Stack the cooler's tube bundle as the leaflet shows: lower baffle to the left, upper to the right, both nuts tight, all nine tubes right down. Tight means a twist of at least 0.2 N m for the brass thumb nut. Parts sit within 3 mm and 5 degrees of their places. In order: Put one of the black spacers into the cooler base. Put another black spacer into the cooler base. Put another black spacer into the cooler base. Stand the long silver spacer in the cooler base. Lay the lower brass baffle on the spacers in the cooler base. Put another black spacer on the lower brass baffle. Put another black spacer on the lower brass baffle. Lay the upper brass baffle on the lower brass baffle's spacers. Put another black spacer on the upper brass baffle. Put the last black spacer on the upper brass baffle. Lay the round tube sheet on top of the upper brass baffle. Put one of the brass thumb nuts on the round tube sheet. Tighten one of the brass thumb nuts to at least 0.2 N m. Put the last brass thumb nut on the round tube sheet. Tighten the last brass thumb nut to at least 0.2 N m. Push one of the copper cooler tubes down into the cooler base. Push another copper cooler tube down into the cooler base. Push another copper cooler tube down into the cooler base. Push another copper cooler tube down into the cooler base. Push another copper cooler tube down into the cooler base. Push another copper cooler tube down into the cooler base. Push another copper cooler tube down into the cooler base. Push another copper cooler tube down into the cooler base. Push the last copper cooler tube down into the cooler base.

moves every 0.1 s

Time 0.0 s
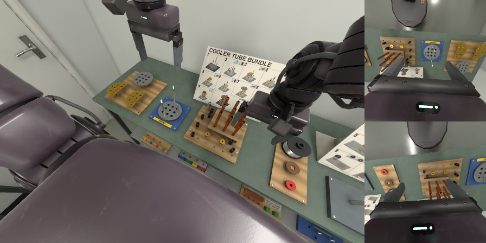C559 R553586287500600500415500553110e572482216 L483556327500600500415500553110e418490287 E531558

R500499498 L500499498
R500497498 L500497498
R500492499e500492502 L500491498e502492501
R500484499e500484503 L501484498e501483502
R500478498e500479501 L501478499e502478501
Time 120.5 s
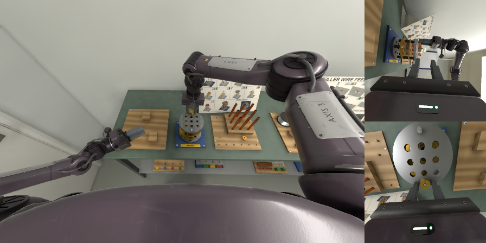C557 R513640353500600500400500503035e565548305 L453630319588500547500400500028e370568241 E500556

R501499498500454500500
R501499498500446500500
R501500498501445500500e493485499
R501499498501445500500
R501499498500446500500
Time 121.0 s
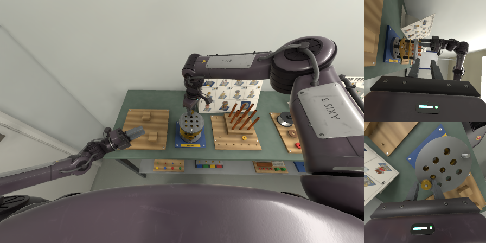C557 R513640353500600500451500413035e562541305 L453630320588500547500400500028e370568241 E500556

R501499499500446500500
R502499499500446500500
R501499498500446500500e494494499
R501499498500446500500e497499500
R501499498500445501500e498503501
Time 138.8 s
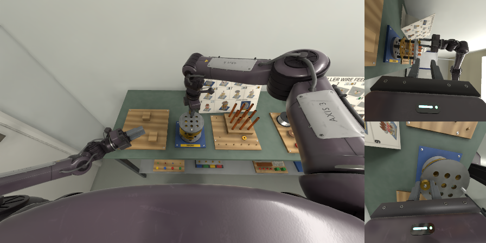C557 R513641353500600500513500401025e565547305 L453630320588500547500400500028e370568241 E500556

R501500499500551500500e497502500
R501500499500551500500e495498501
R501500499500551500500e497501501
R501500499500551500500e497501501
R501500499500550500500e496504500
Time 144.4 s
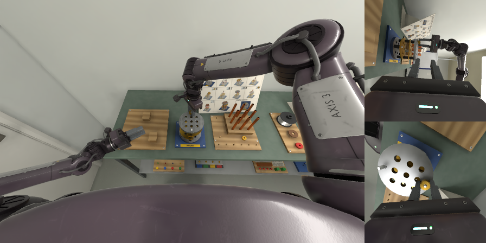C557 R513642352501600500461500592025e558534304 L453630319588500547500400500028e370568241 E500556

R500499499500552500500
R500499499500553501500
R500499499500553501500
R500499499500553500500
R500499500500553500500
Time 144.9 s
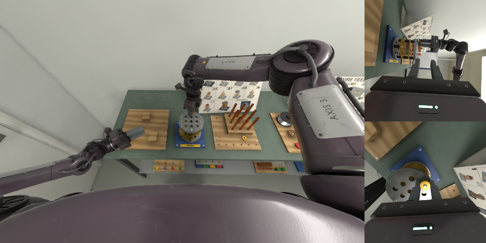C557 R513642352501600500557500582025e563542305 L453630320588500547500400500028e370568241 E500556

R500499500501552500500
R500499500501553500500
R501499500501553500500e501508501
R501499500501553500500e498502500
R501499500501552500500e496501500
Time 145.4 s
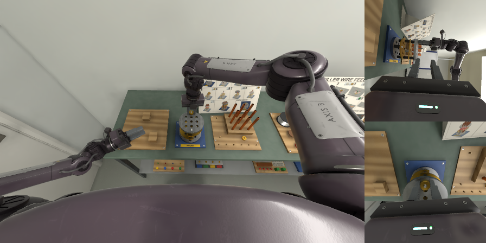C557 R513641352500600500600500496025e564547305 L453630320588500547500400500028e370567241 E500556

R501499500501552500500e498501500
R501499500500552500500e498501501
R501499500500552500500e498502501
R502499500500553500500e496501500
R502499500500553500500e496499500
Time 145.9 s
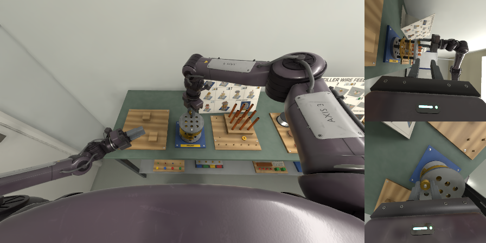C557 R513642352500600500550500414025e565548305 L453631320588500547500400500028e370568241 E500556

R502499500500552500500e496499500
R502499500500552499500e497501501
R502499500500552499500e497502501
R502499499500550500500e497502500
R502499499500542500500e496502500
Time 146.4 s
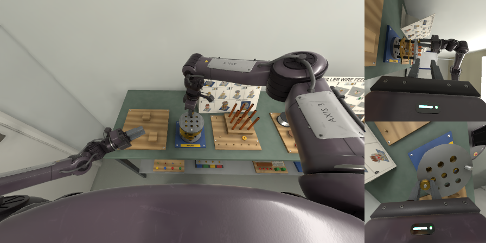C557 R513642353500600500465500406025e565548305 L453630320588500547500400500028e370568241 E500556

R502499499500533500500e494498500
R501499499500528500500
R502499499500527500500
R502499499500528500500e496500500
R502499499500528500500
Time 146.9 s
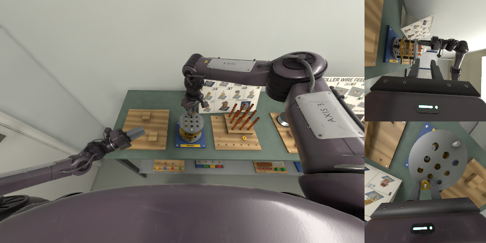C557 R513642353500600500417500444024e565548305 L453631320588500547500400500028e370568241 E500556

R502499499500528500500
R501499499500526500500e498501501
R501499499500517500500
hold
hold
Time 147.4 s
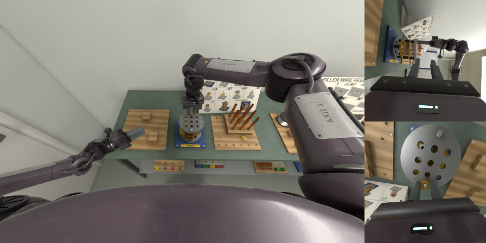C557 R513642353500600500405500470025e565549305 L453631320588500547500400500028e370568241 E500556

hold
R502499498500509500500
R502499498500515500500
R501499498500511500500
R501499499
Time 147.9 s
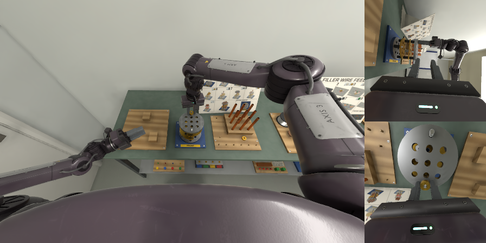C557 R513642352500600500401500483025e565550305 L453631319588500547500400500028e370568241 E500556

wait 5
R501499500
hold
hold
R501499500501501500511
hold
hold
hold
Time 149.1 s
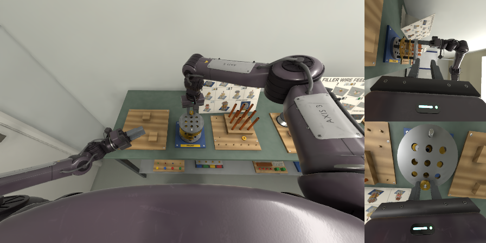C557 R513642353500600500401500484029e565550305 L453631320588500547500400500028e370569241 E500556

hold
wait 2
R501499498
hold
hold
R501488498e497488500
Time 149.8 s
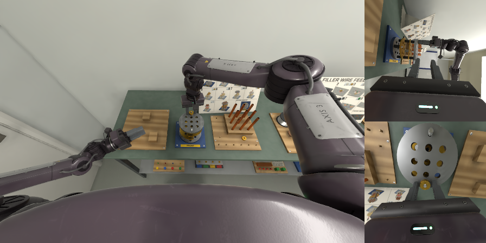C557 R513642353500600500401500484036e565550305 L453631320588500547500400500028e370568241 E500556

R504477497e501478498
R521478493e518481495
R540485487499499500500e536488491
R551490486499497501500e542491488
R554496485500496501500
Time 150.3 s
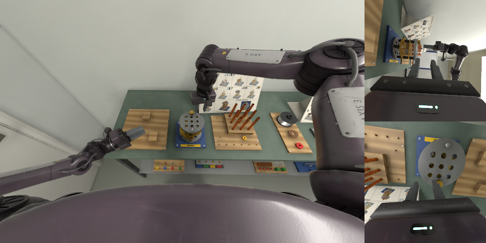C557 R527632349500600500402500482036e580540301 L453630320588500547500400500028e370568241 E500556

R553498485500497500500
R552498484500497500500
R551498484500497500500
R552498484499497499500e533497476
R553498485499497499500e531497474
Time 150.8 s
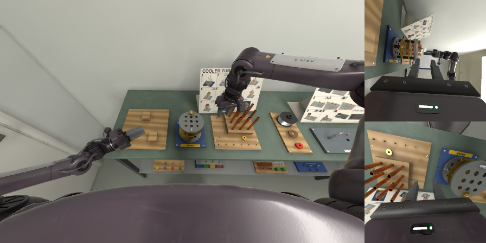C557 R556631340500600500403500476036e602539287 L453630320588500547500400500028e370568241 E500556

R553499485500497500500e529498472
R553502485500497500500
R551506485500497500500
R548515486500496500500
R544525487500496500500
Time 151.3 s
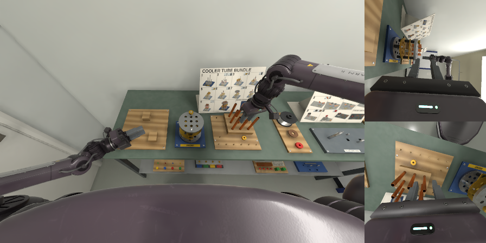C557 R583635333499600500405499470036e617541271 L453630320588500547500400500028e369568241 E500556

R536536489
R526544491
R516549495
R508549497
R503540498
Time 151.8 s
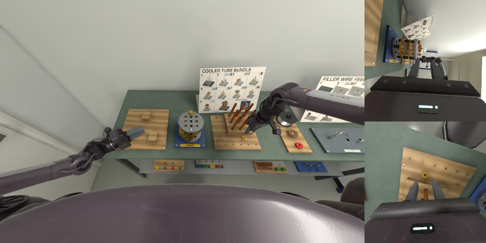C557 R596659329499600499405499468036e619550270 L453630320588500547500400500028e369568241 E500556

R500528499
R499515499
R500506499
hold
hold
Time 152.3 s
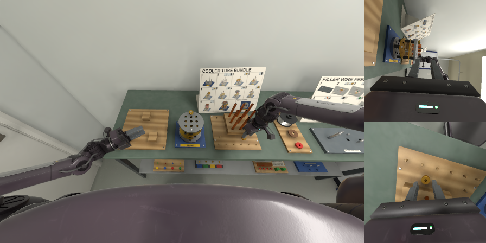C557 R597668329499600500405499468036e618554272 L453630320588500547500400500028e369568241 E500556

hold
hold
R499500499
R498500499
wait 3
R500506498
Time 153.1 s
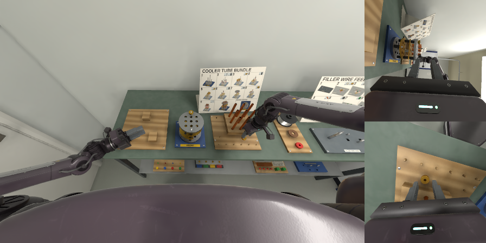C557 R596668329499600500405499468036e617554272 L453630320588500547500400500028e369568241 E500556

R500513498
R500516498
R501515499500500500479
R501511499
R500507499
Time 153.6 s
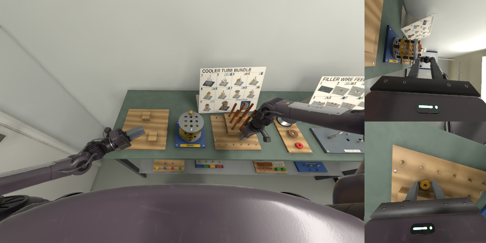C557 R596676329499600500405499468036e616558274 L453630320588500547500400500028e369568241 E500556

hold
R500500499
hold
hold
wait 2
R500488499
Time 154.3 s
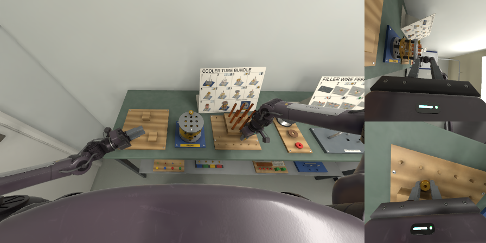C557 R596677329499600500405499468025e615558275 L453630320588500547500400500028e369568241 E500556

R500474499
R500459499
R497451498e508479489
R485453498
R474462498500497500500
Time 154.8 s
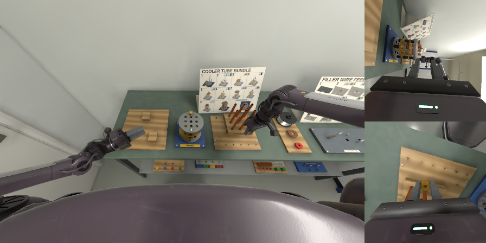C557 R593656329499600501405499468025e619550269 L453631320588500547500400500028e369569242 E500556

R477476498500483499500
R484487499500469500500
R488493498499463500500
R488494498500462500500e493492509
R487494499500462500500e493489509
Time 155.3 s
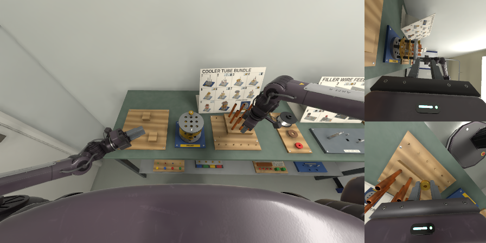C557 R584648328500600500436500423025e618546271 L453630320588500547500400500028e369568241 E500556

R486494498500462500500
R485494498500462500500
R485494498500462500500
R484494498500462500500
R483494498500462500500e494499508
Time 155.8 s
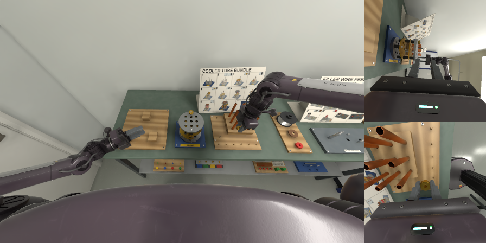C557 R575645328500600500504500400025e615542275 L453630320588500547500400500028e369568241 E500556

R482494498500462501500
R482495498500462501500
R481495499501462500500
R480495498501462500500
R480494498500462500500e488491512
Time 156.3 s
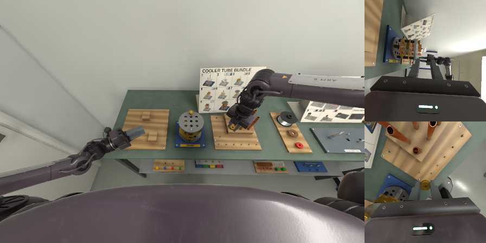C557 R565642327500600500570500429025e611540279 L453630320588500547500400500028e369568241 E500556

R480494498500462500500e485488513
R479495498500462501500
R480495497500462501500
R480494498500462500500
R481495498500463500500
